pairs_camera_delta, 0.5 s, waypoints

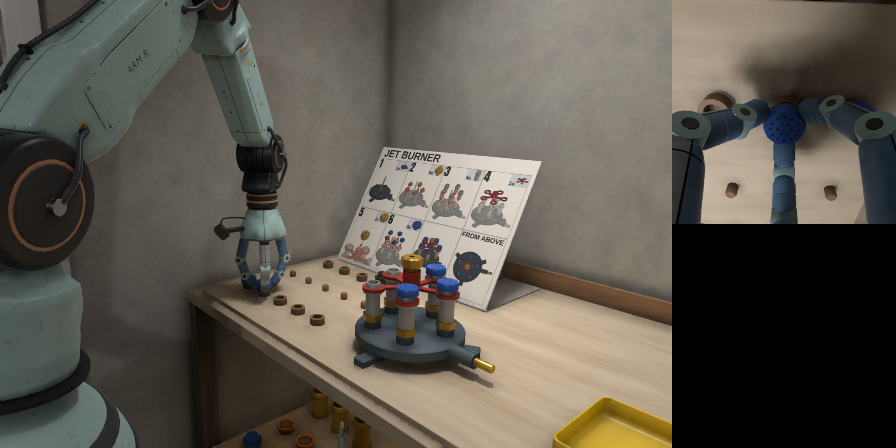R -142 114 1010, -1 98 22, -20 -21 96, 26, tips 0 -21 146, 19 11 146, -18 11 147. Camera 379, 0 -97 -23

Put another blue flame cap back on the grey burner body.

position x=+112 y=-58 z=-141 rotation rx=+0.2 ry=-0.5 rz=-0.2 grip=-15 thumb thumb_x=+0 thumb_y=+11 thumb_z=-4 index index_x=-14 index_y=-7 index_z=-6 middle middle_x=+14 middle_y=-8 middle_z=-7
